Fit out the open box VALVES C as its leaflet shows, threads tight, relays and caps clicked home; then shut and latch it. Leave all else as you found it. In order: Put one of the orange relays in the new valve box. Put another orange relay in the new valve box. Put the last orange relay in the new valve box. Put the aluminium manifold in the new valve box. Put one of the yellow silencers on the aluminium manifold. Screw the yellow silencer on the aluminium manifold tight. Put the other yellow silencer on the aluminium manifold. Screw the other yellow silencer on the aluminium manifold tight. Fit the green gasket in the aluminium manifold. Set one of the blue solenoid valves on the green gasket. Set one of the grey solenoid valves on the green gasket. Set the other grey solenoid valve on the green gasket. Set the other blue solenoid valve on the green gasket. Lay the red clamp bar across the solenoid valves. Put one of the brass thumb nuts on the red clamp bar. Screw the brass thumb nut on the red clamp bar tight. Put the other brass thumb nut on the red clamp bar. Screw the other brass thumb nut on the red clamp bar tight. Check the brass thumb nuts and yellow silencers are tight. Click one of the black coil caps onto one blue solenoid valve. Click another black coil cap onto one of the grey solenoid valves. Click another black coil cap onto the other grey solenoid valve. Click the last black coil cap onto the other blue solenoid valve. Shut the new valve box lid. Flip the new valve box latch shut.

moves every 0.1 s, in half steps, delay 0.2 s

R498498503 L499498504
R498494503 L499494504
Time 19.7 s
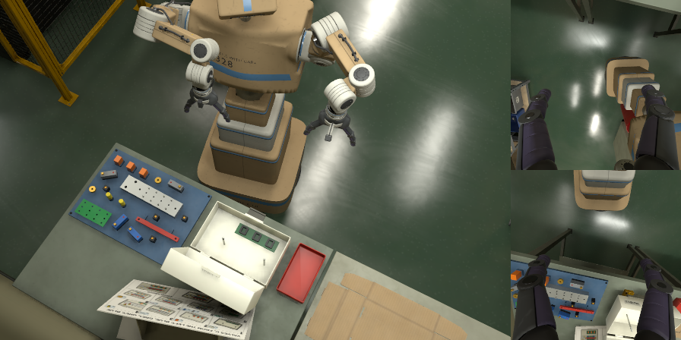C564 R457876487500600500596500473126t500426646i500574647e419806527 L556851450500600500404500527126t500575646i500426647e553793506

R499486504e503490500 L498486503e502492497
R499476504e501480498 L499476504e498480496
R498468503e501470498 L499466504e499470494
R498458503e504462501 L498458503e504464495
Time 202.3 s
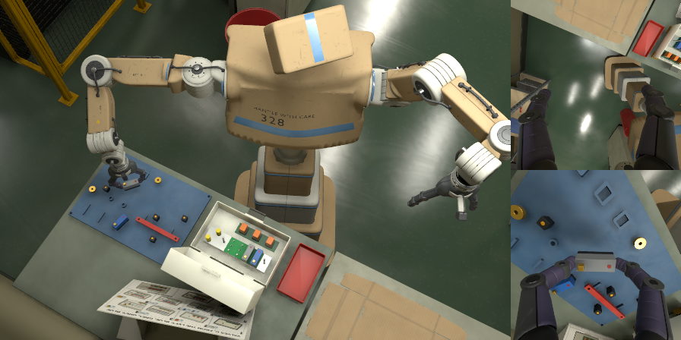C564 R391906436500600499594500535049t500466645i500532646e387806482 L615798372500600500400500508126t500575646i500426647e604741426

R602468441501478498500
R603468440501478498500e512496394
R601468439500480500500
R599468439500480500500
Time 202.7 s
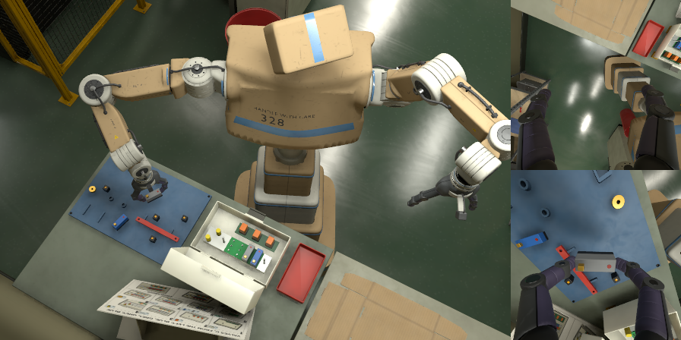C564 R414900422500600500586500551049t500466645i500532646e387807465 L615798372500600500400500508126t500575646i500426647e604741426

R603468440500478497500e546474382
R601470443500478497500e560464390 Le504502495
R603474440500478500500e573462390
R603482440500478500500e586472399
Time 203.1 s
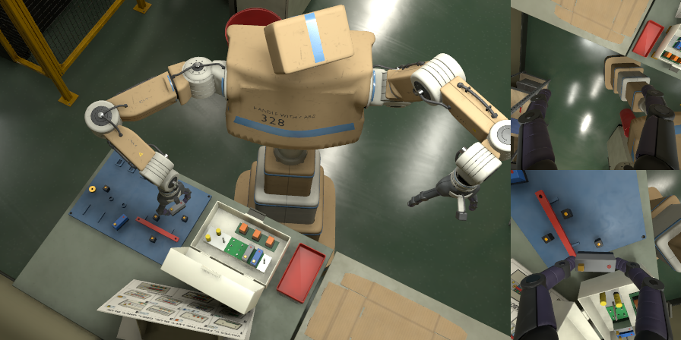C564 R435894408500600500577500564049t500466645i500532646e395804440 L615798372500600500400500508126t500575646i500426647e603740426

R605488437500476500500e592482411
R604494438500476497500e599494422
R603496440500478497500
R601498439498478499500
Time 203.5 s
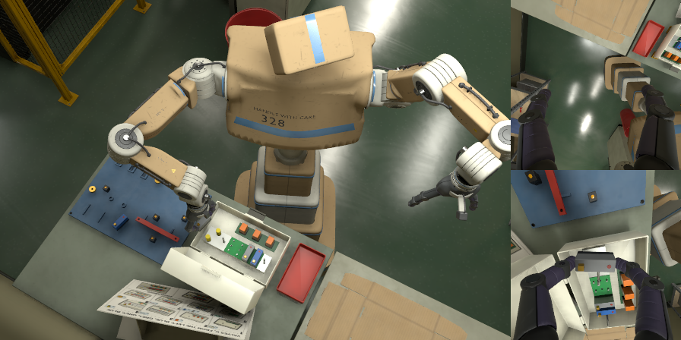C564 R458891394500600501565500576049t500466645i500532646e413798418 L615798372500600500400500508126t500575646i500426647e604741426

R592510444498480499500
R582528451498482499500
R556540469498488499500
R521542488
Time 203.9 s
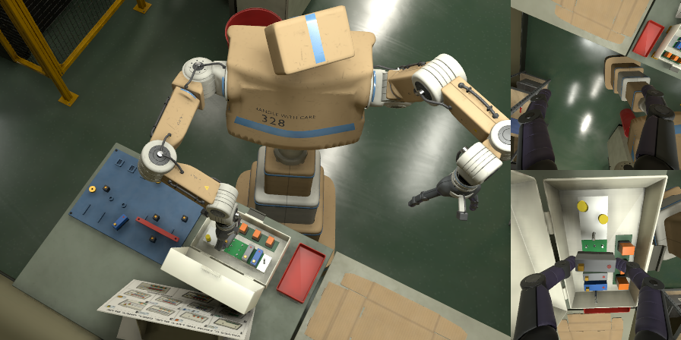C564 R479893381501600501552498585049t500466645i500532646e435798405 L615798372500600500400500508126t500575646i500426647e603740426

R500530500
R495512504
hold
R499498502
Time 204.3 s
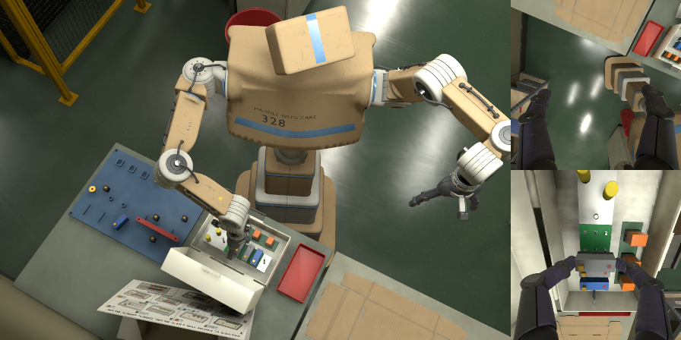C564 R484901378501600501549499587049t500466645i500532646e444804403 L615798372500600500400500508126t500575646i500426647e603740426

hold
hold
hold
hold
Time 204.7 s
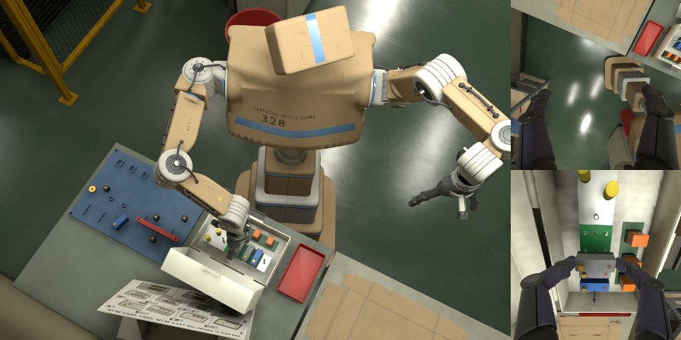C564 R484901378501600501549499587049t500466645i500532646e444805403 L616798372500600500400500508126t500575646i500426647e603740426

R495496504
R494496505
hold
hold
R499504502499498502500
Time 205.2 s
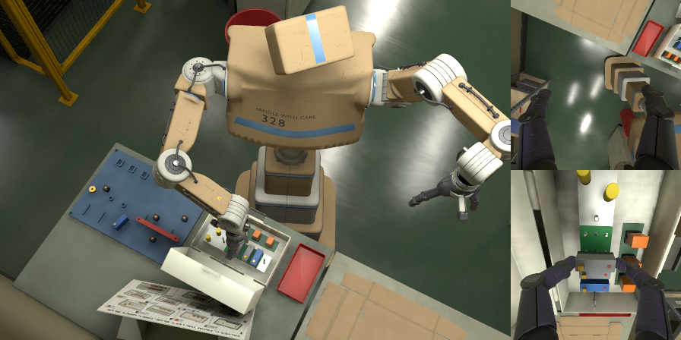C564 R484901378501600501549499587049t500466645i500532646e443805403 L615798372500600500400500508126t500575646i500426647e603740426

R499510502
R500510503
R500508503
R500506503
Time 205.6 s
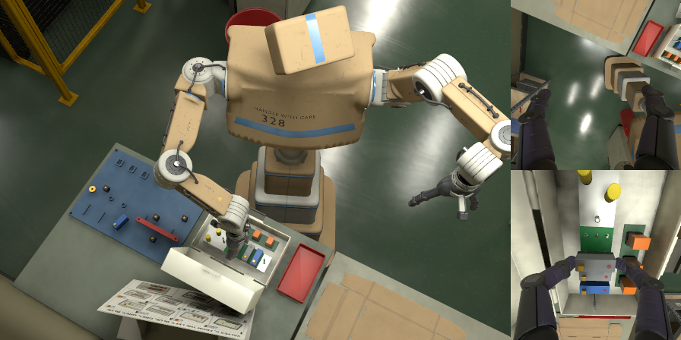C564 R484902378500600500548500588049t500466645i500532646e444806403 L615798372500600500400500508126t500575646i500426647e603740426

hold
hold
hold
hold
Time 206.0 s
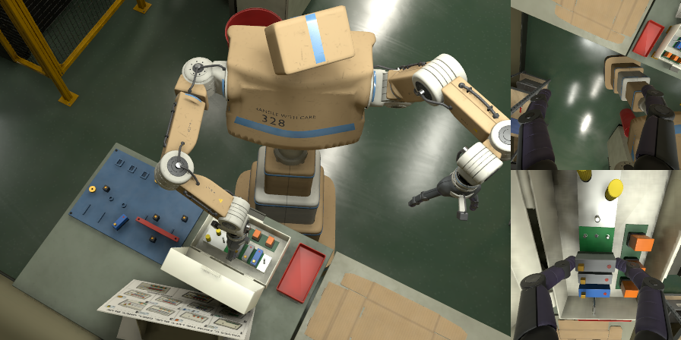C564 R484904378500600500548500588049t500466645i500532646e444807403 L615798372500600500400500508126t500575646i500426647e603740426

hold
R499498504
R499502504
R499504502
R499504502
R499502504
R499502504
